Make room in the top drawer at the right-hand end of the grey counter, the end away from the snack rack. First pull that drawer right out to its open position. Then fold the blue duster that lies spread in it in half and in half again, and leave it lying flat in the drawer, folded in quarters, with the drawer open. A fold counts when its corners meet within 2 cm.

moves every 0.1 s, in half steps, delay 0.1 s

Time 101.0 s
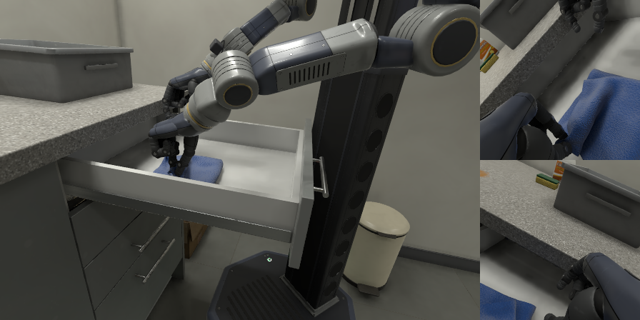C524 R463548417485595471402489516023t515521625i515573625m506543574r490540566l478539560e545471482 L470563372488599502586511449000t515464624i517448626m507455563r490458556l478458551e572496355

L492496504502500507500
L485496506502498511500
L480494508504498514500
L477494511505498516500
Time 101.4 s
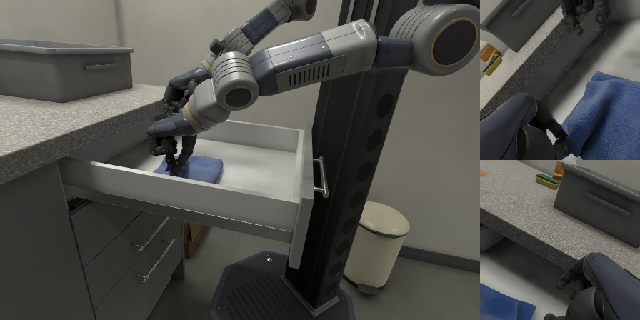C524 R463548417485595471402489516023t515521625i515573625m506543574r490540566l478539560e545471481 L468562373483599503585516450000t515464624i517448626m507455563r490457556l478458551e572496355

L473498512506498519500
L473506510507498517500
L477510507506498515500
L482508502502498511500
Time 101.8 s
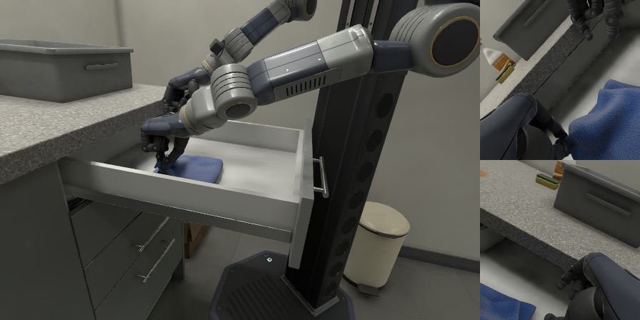C524 R463548417485595471402489516023t515521625i515573625m506543574r490540566l478539560e545471481 L462562375471595507583529452000t515464624i517448626m507455563r490457556l478458551e570496352

L489506502501498509500
L493504502
L497502501501500503500
hold
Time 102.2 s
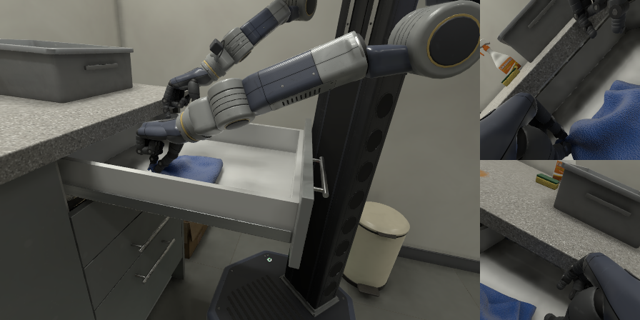C524 R463548417485595471402489516023t515521625i515573625m506543574r490540566l478539560e545471481 L459564376465593507582534454000t515463624i517448626m507455563r490457556l478458551e568497348

hold
hold
R500510487499500497500
R497522472497502495500
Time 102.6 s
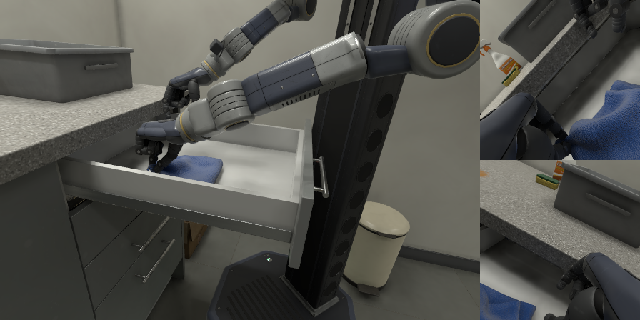C524 R463548417485595471402489516023t515521625i515573625m506543574r490540566l478539560e545471481 L459564376465593508582535454000t515463624i517448626m507455563r490457556l478458551e568497348

R493532458496504494500
R494542449494504492500
R495550452494504492500
R496556461496502494500
